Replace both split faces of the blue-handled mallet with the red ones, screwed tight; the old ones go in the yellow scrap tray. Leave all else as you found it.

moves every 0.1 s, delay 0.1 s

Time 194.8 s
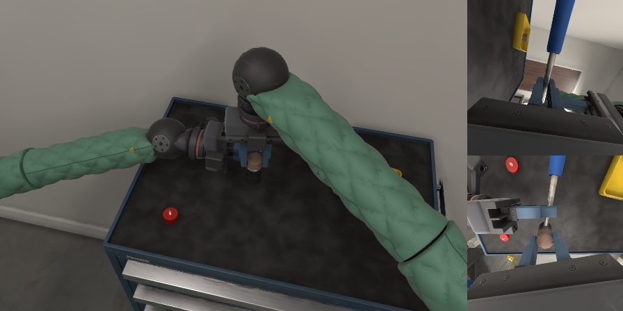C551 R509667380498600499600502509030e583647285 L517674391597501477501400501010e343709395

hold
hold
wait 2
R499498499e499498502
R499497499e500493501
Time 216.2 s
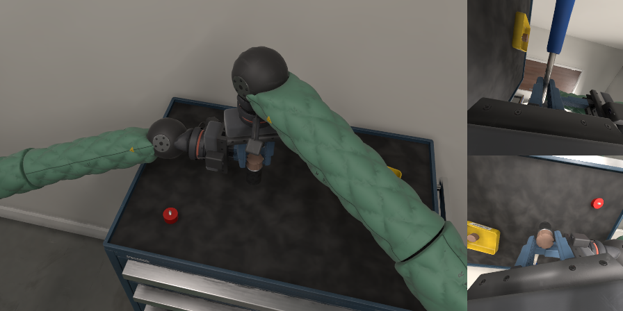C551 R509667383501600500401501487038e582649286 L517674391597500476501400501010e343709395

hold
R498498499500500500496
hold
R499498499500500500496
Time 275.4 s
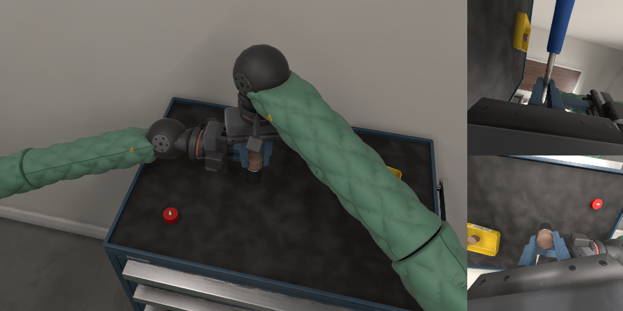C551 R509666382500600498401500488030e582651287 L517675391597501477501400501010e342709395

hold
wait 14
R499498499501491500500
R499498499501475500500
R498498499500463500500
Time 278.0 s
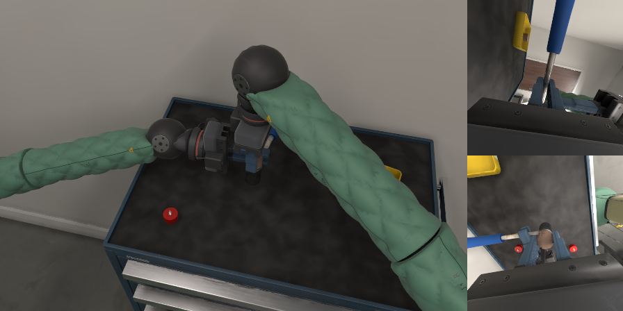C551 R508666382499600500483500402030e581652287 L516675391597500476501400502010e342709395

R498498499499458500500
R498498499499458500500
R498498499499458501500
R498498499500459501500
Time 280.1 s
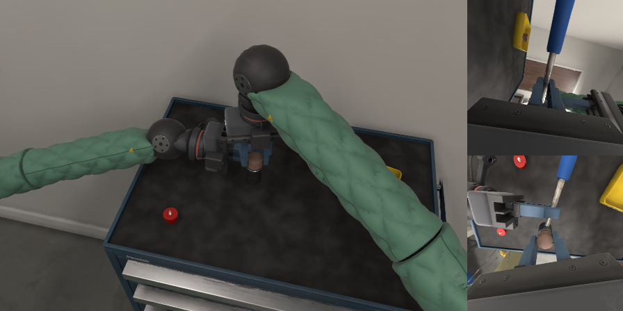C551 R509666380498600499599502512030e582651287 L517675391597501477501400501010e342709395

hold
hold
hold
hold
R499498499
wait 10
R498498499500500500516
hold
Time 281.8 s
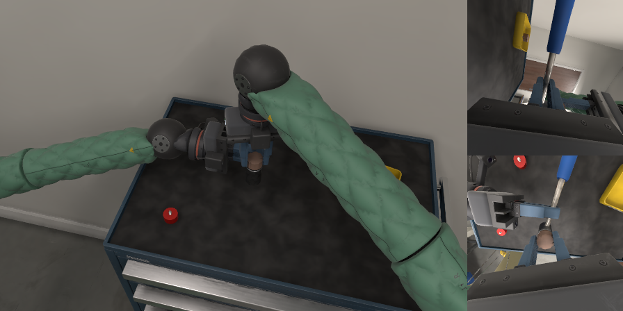C551 R509666380498600499599502512030e581652287 L517675391597501477501400501010e342709395

hold
hold
hold
hold
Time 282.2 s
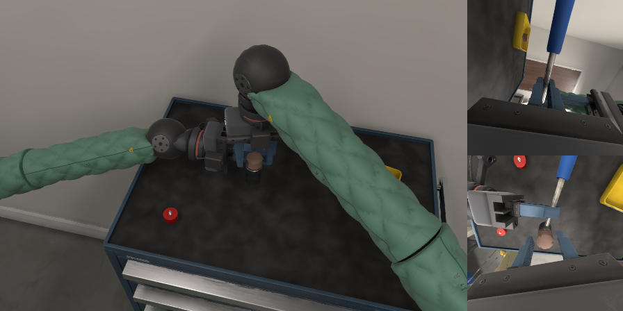C551 R509666380498600499599502512046e581652287 L517675391597500476501400501010e342709395

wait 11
R499499499500504500500
R499499499500515499500
R499498499500526499500
R498498499500532499500
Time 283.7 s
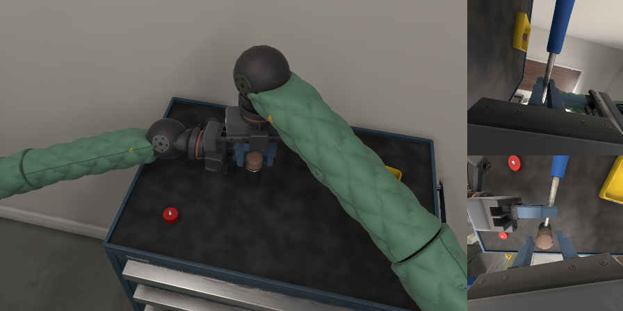C551 R509666380498600499600502492046e581652287 L517675391597500476501400501010e342709395

R498498499500533500500
R498498499500533500500
R498498499500532500500
R498498499500533499500
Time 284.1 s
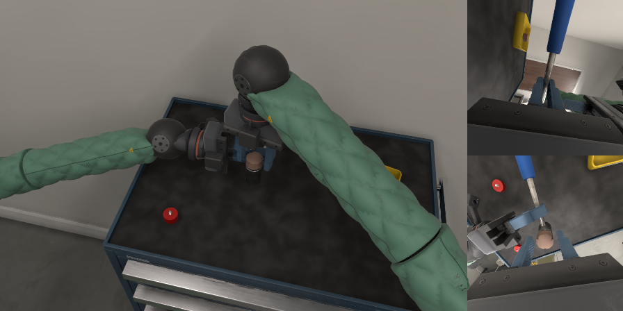C551 R508666380498600500586502448046e581652287 L517675391597500476501400501010e342709395

R498498499500533499500
R498498499500532499500
R498499499500532500500
R499499499500532500500
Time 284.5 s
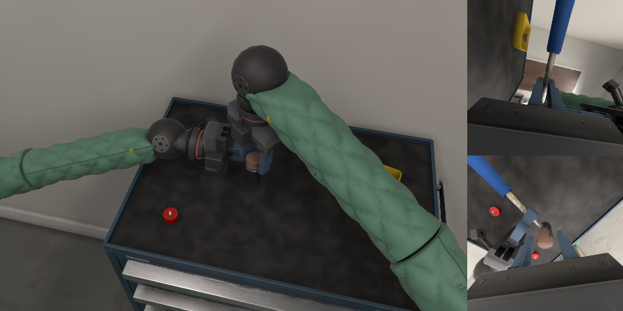C551 R508666381499600500554501416046e581652287 L516675391597500476501400501010e342709395

R499498499500533500500
R499498500499533499500
R498498500499533499500
R498498499500532499500
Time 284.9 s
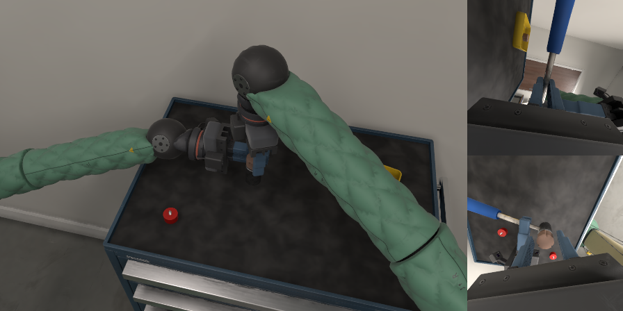C551 R508666381500600499510499400046e581652288 L517675391597500476501400501010e342709395

R498498499500533499500
R498498498500533500500
R498498499500532500500
R499498499500532499500
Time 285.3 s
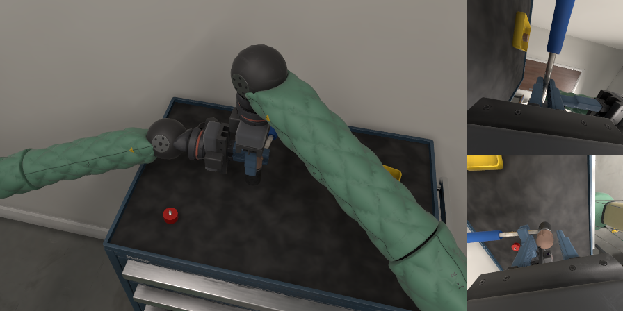C551 R508666382500600500463499407046e581653287 L517675391597500476501400501010e342709395

R499498499500532499500
R499498499500532499500
R499499499500532499500
R498499500500533499500
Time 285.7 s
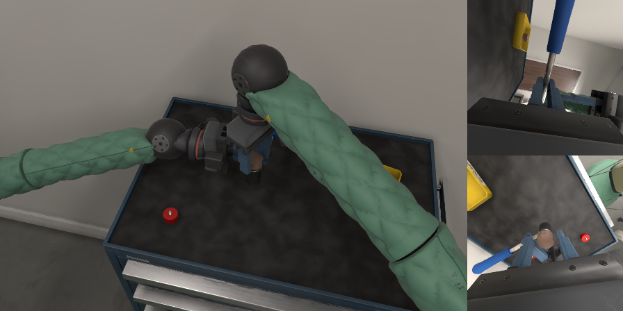C551 R508666382501600499426500433046e581653288 L517675391597500476501400501010e342709395

R498498500500532500500
R498498499500533500500
R499498498500532499500
R498498499500528499500
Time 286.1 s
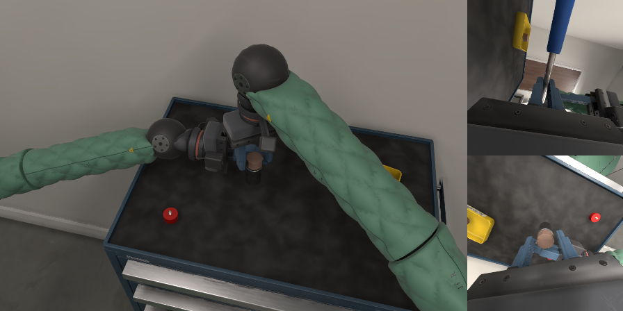C551 R509666382501600499404500473046e581653288 L517675391597500476501400501010e342709395

R498498499500517500500
hold
hold
hold
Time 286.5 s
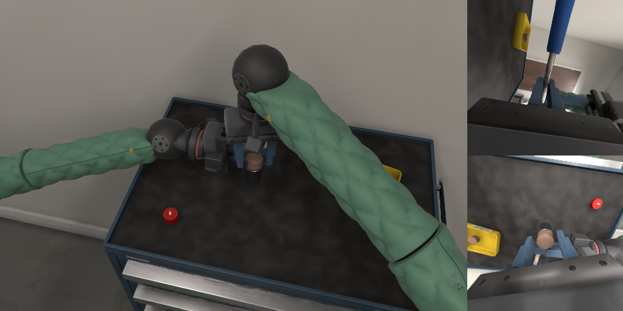C551 R509666382500600498401500488046e581653288 L517675391597500476501400501010e342709395

R498498500
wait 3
R499498499500500499496
hold
hold
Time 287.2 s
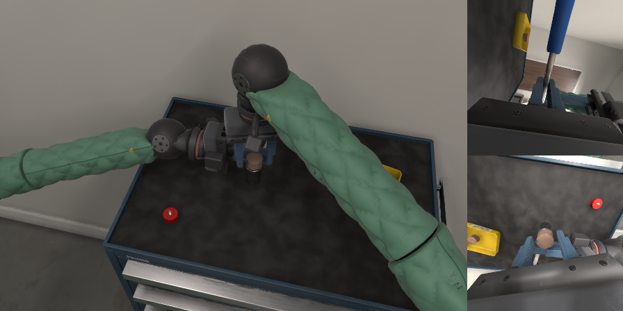C551 R509666383501600498401501488046e581653288 L517675391597500476501400501010e342709395

R498498499500500500496
hold
R498499499500500500496
hold
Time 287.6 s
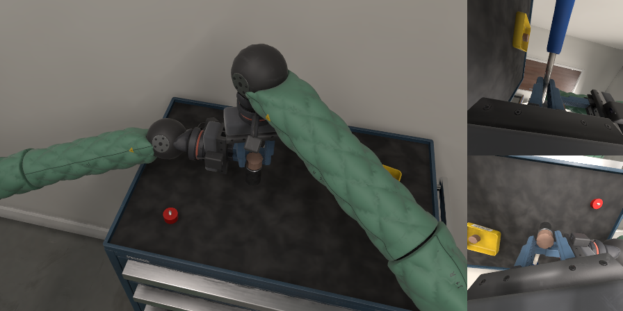C551 R509666383501600498401501488035e581653288 L517675391597500476501400501010e342709395

R499498499500500500496
hold
R499498499500500500496
hold
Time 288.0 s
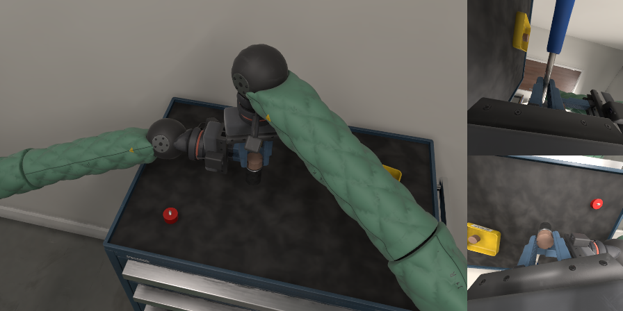C551 R509666382501600498401501488031e581653288 L517674391597500477501400501010e342709395

R498498500500500500496
hold
R498498499500500500505
hold
hold
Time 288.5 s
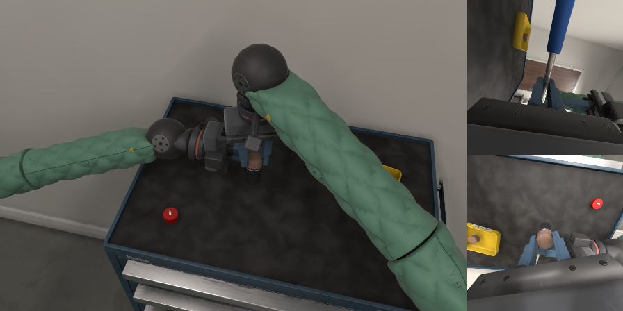C551 R509666383501600498401500488030e581653288 L516675391597501476501400501010e342709395

hold
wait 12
R499498499500495500500
R499498499500480500500
R498498499500466500500
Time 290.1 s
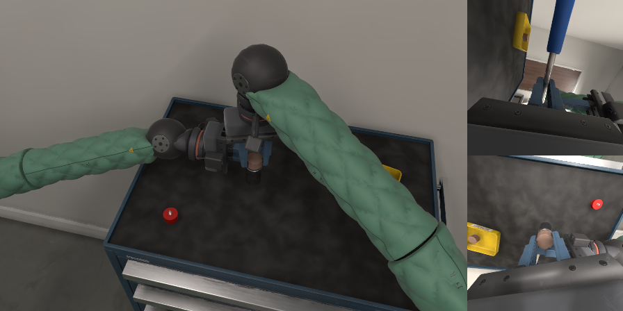C551 R509666382501600498401500483030e581653288 L517675391597501477501400501010e342709395

R498498499500459501500
R498498499500458501500
R499498499500458501500
R498498499500458501500
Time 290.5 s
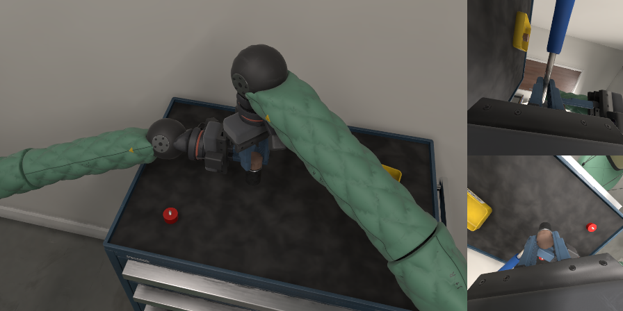C551 R508666382501600499427500432030e581654288 L516675391597501476501400501010e342709395

R498498499500458501500
R498498499500458501500
R498498499500458501500
R499498499500459501500
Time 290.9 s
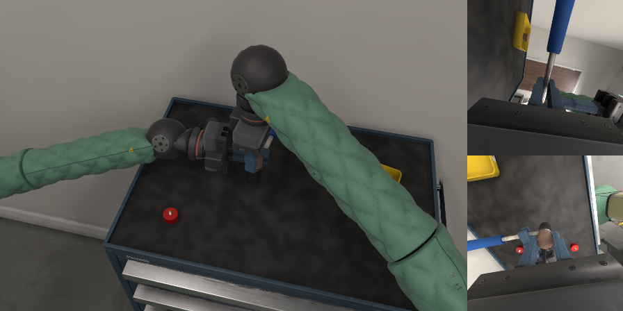C551 R508666382500600500478500403030e581654288 L516674391597500476501400501010e342709395

R499498499500458500500
R498498500501458500500
R498498500501458500500
R498498499500458501500
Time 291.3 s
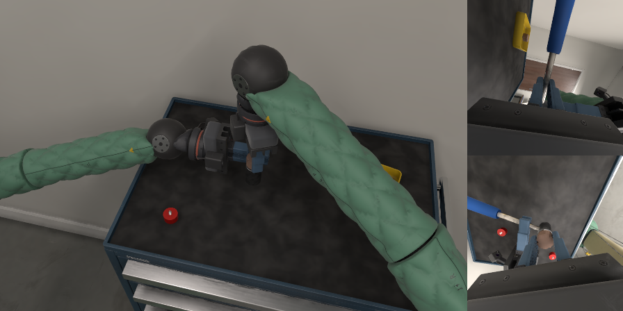C551 R508666381499600500536501407030e581654288 L517674391597500476501400501010e342709395

R499498499500458501500
R499498499500458501500
R498498499500458500500
R498498499500458500500
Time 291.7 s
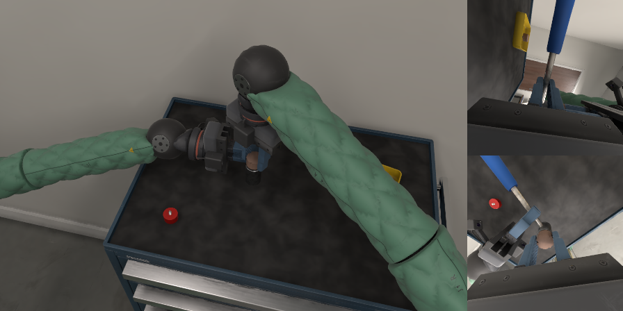C551 R508666380498600500582501443030e581654287 L517675391597500476501400501010e342709395

R498498499501458500500
R498498499501458501500
R498499499500463500500
R499499499500478500500
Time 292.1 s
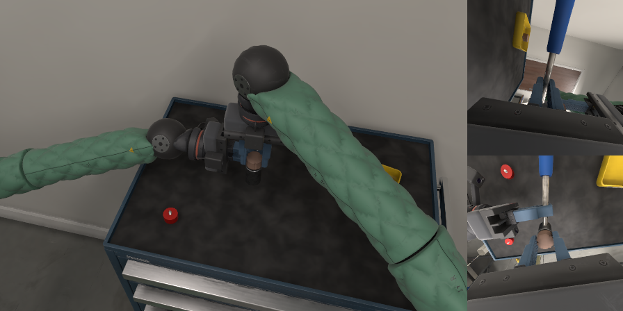C551 R509666380498600499600502499030e581655287 L517675391597500476501400501010e342709395

R498498500500492500500
hold
R498498499
hold
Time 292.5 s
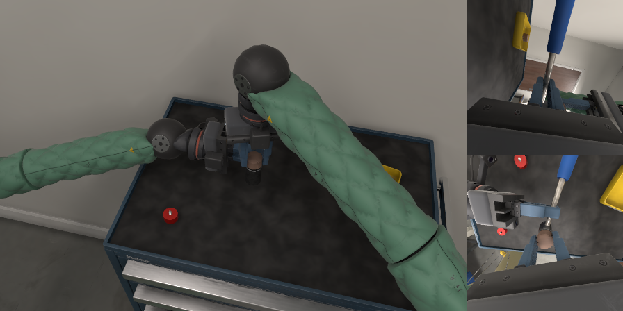C551 R509666380498600499599502512030e581655288 L516675391597500476501400501010e342709395

hold
R498497499e500496502
hold
R498496500e501492501
hold
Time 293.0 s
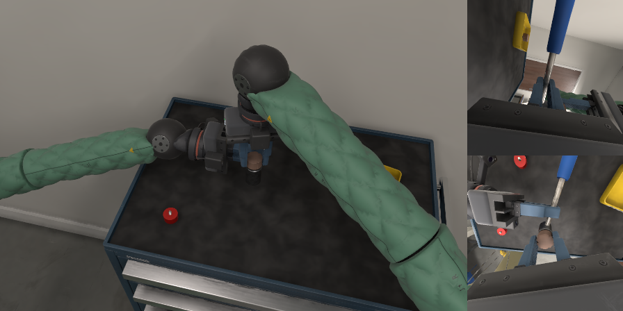C551 R509666380498600499599502512030e581652287 L517675391597500476501400501010e342710395

Re500493501
R498497499
R499496499e500493501
hold
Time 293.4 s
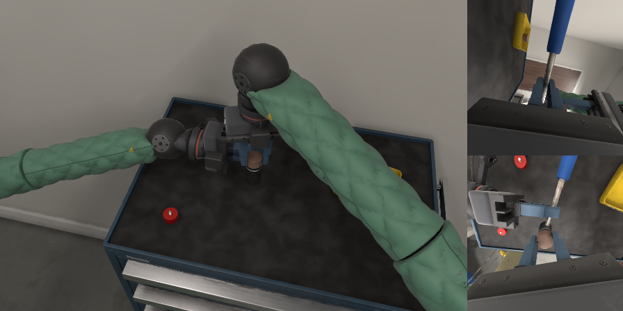C551 R509665380498600499599502512030e582649286 L517674391597500476501400501010e342709395

Re500495501
R498498499e500493502
hold
hold
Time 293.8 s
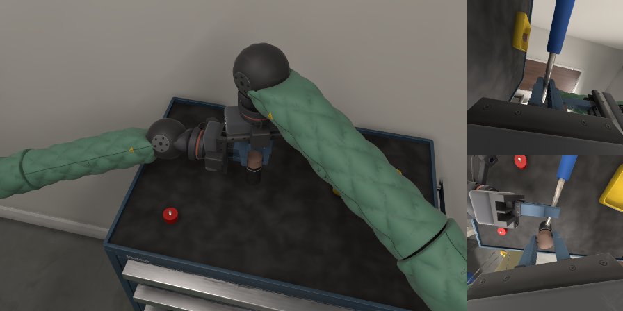C551 R509665380498600499599502512030e583646286 L517675391597500476501400501010e342710395

hold
hold
R499498499
hold
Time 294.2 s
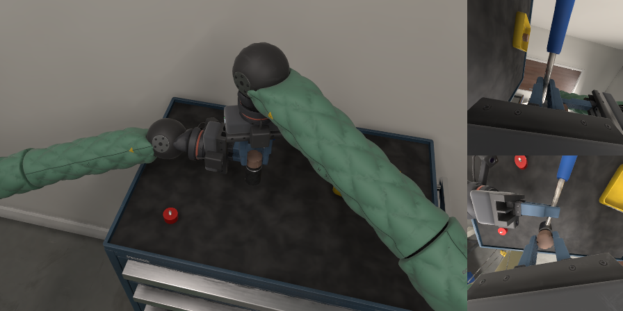C551 R509665380498600499599502512030e583646286 L517674391597500476501400501010e342710395

hold
hold
R498493499500500500490e499494503
R498487499e500486502
R499481500e500479502
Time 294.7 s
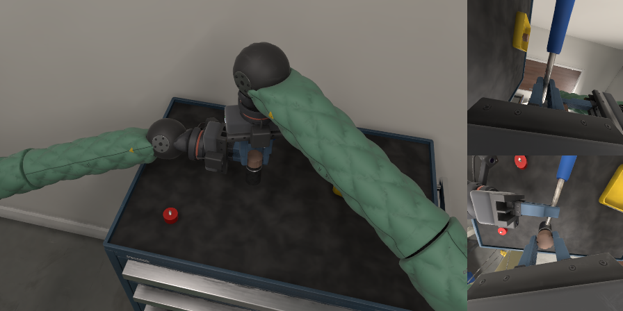C551 R509664380498600499599503512030e583642285 L517675391597500476501400501010e342709395

R501481500500502500500e501476501
R507485501500507500500e501477497
R512492501500511500500
R517497502500514500500
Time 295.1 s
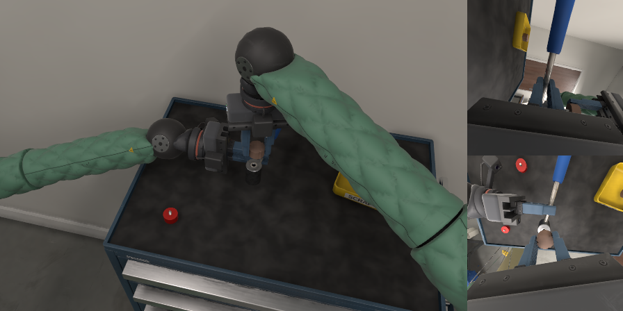C551 R511658380498600499600502505029e584633283 L516674391597500476501400501010e342709395

R521499503500517499500
R523499504500519499500
R522499504501519499500
R522499504501518499500e502500494
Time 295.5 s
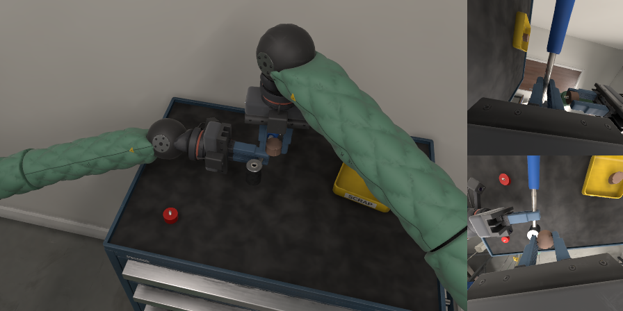C551 R520658382498600499598502481029e585634279 L517675391597500476501400501010e342709395

R522499503500518499500
R522498503500518499500
R523498503500519499500
R521499503500518499500
